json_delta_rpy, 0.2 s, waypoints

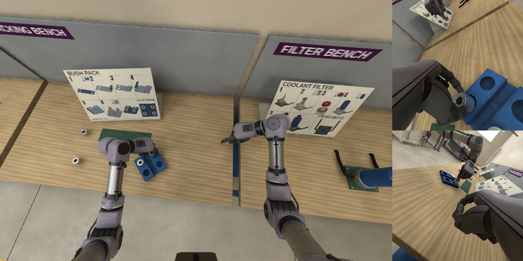R 439 -190 122, 0 18 -98, 0 98 18, 0, tips 33 78 94, 26 110 121, 5 40 64, -11 37 58, -27 36 54. L 392 233 63, -1 0 -100, -34 94 0, 15, tips 14 -24 124, 22 -64 125, 5 -45 63, -12 -43 55, -28 -40 51. Base. Head 0 69. Camera 216 0 831, 36 0 -93, 0 -100 0

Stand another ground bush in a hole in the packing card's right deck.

{"right": {"position": {"x": 0.1, "y": 0.1, "z": 0.0}, "thumb": {"thumb_x": 0.0, "thumb_y": 0.1, "thumb_z": -0.1}, "index": {"index_x": -0.1, "index_y": 0.1, "index_z": 0.0}, "middle": {"middle_x": 0.0, "middle_y": 0.0, "middle_z": -0.1}, "ring": {"ring_x": 0.2, "ring_y": 0.0, "ring_z": -0.1}, "little": {"little_x": 0.2, "little_y": -0.5, "little_z": -0.3}}, "left": {"position": {"x": 1.0, "y": -2.0, "z": 0.0}, "grip": 0.01, "thumb": {"thumb_x": 5.0, "thumb_y": -21.0, "thumb_z": -6.0}, "index": {"index_x": -2.0, "index_y": 19.2, "index_z": -7.5}, "middle": {"middle_x": 0.0, "middle_y": 0.0, "middle_z": -0.1}, "ring": {"ring_x": 0.2, "ring_y": 0.8, "ring_z": 0.5}, "little": {"little_x": 0.2, "little_y": -0.1, "little_z": -0.1}}, "base": {"forward": -0.1, "left": -0.1, "turn_left": 0.0}, "head": {"pan": -0.1, "tilt": 0.0}}
